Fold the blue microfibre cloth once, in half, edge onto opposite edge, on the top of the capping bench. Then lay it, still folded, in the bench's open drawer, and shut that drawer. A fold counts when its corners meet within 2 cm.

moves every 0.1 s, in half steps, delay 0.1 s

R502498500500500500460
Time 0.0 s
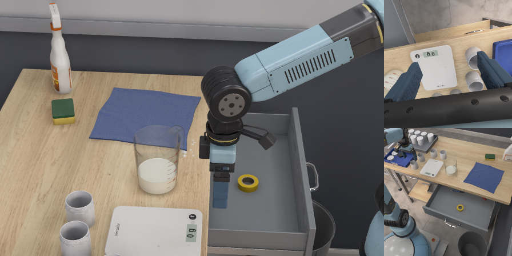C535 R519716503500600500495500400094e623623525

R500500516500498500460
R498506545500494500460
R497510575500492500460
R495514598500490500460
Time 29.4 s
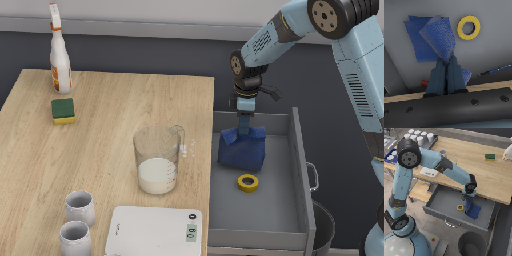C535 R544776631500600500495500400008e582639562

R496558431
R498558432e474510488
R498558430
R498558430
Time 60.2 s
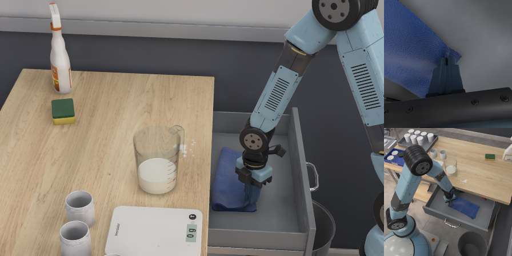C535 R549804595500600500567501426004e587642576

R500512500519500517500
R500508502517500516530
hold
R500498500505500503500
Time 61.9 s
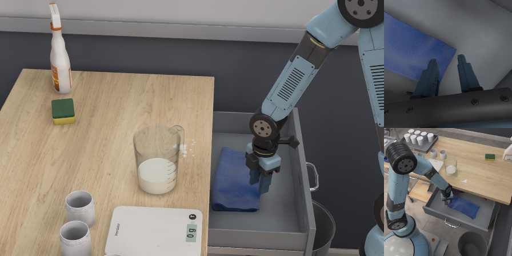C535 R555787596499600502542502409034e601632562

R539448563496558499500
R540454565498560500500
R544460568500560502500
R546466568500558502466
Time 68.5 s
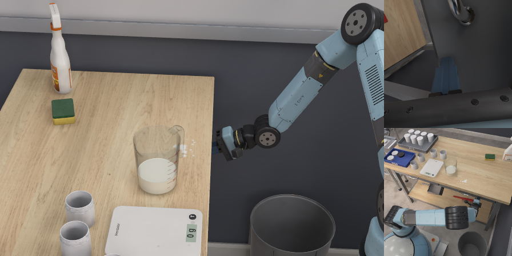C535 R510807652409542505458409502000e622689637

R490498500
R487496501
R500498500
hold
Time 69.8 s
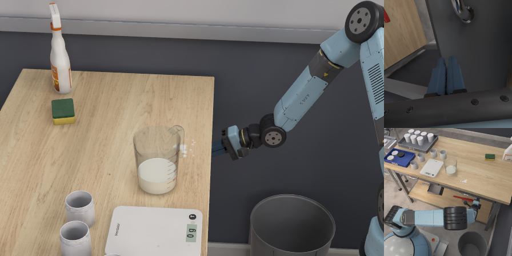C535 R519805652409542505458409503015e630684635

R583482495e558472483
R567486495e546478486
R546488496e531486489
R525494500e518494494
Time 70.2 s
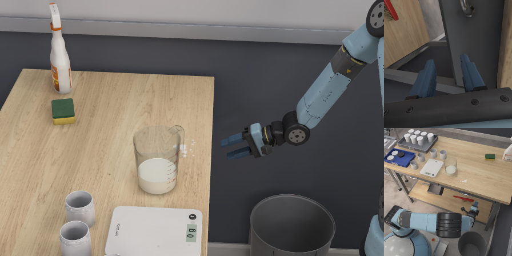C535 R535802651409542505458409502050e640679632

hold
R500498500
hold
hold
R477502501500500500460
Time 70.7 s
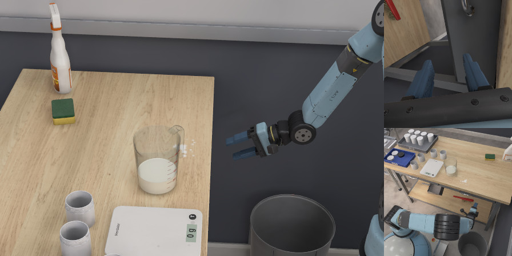C535 R537802651409542505458409502050e641679632

R454508502500500500460
R436512501500500500460
R435510505500500500460e457524517
R431510504e456526514
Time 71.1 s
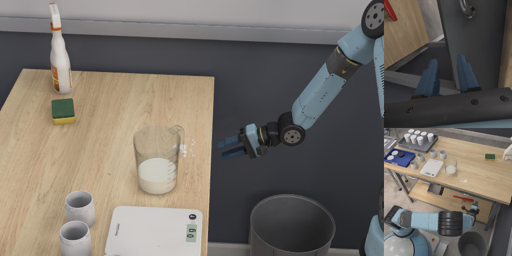C535 R525804651410542505458409502022e633683635

R434510503e454526514
R438510502e456522510
R452506505e465518508
R473504502e479510503
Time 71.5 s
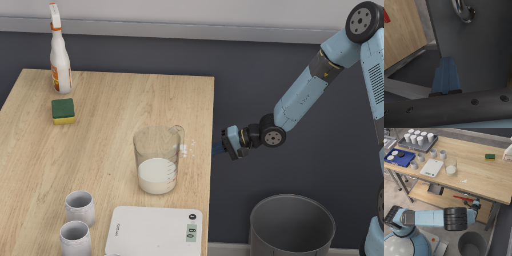C535 R513807652409542504458409502000e624688637

R492500500e491504502
Re498500500
hold
hold
R498498500
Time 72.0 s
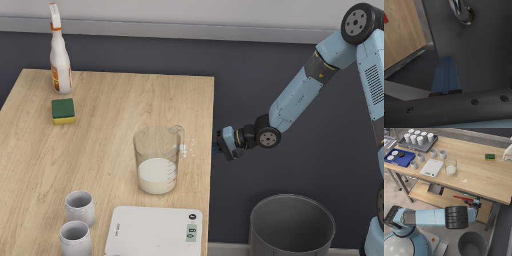C535 R511807652410542505458409502000e623688637

R494498501
R489496502
R489496502
R489498502
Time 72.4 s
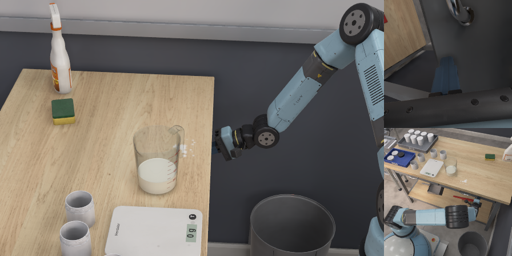C535 R509807652410542505458409502000e621688637

R489498502
R485498501
R481498502
R479498501
R500498500
hold
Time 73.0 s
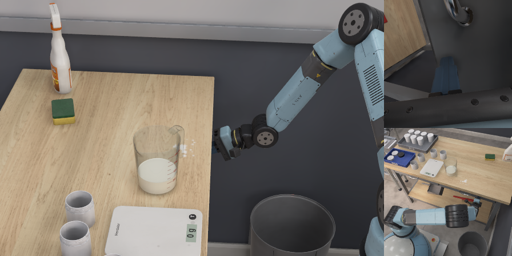C535 R509807652410543505457410502000e621688637

hold
hold
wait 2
R519494498500500500540
R542490498500500500540
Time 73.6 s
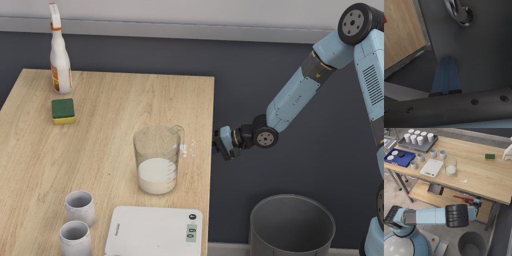C535 R509807652409542505458409502000e621688636

R568484498500500500540e549478491
R581482497500500500540e560476490
R589482496500500500540e563472486
R583484495500500500534e557474485
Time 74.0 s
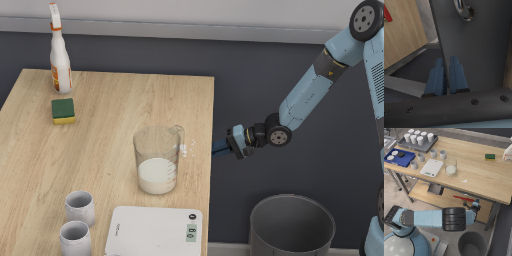C535 R524804652410542505458409502021e632682634

R569486496e546480486
R548488497e533486489
R523494497
R508496500
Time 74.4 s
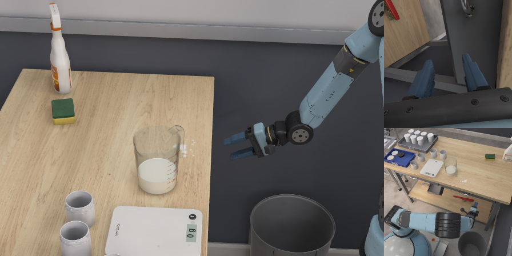C535 R536802651410542505458409502050e640679632

hold
hold
hold
hold
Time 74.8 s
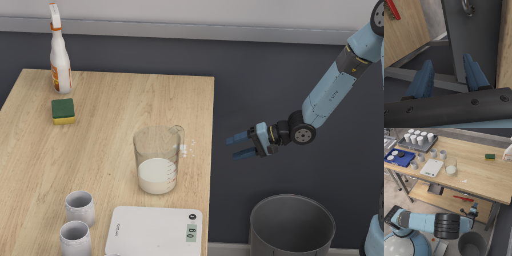C535 R537802651410542505458409502050e640679632

hold
hold
hold
hold
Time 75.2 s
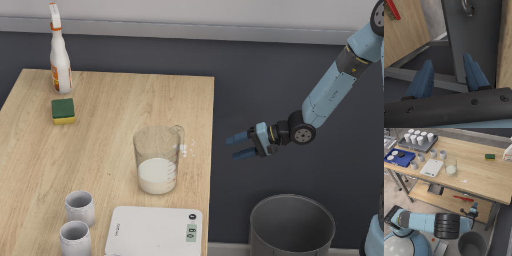C535 R537802651410542505458409502050e640679632

done
